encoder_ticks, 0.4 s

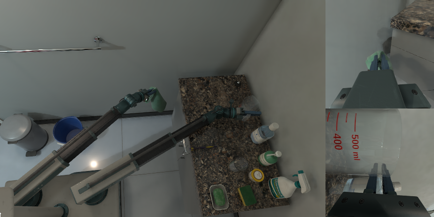R joints 65 219 217 -103 -36 -167, 366 -1159 990, -18 -98 13, -3 14 99, 11. L joints -50 174 167 0 -30 -1, 661 -554 839, 55 -66 -51, -77 -64 0, 9. Torso joints 471. Camera -75 -442 2075, 43 -12 -90, -11 -99 7
2784,219,217,880,1633,153,11,1482,174,167,2053,1702,2040,9,471

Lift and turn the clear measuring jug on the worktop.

2783,220,218,880,1635,151,0,1480,175,168,2043,1700,2051,4,470
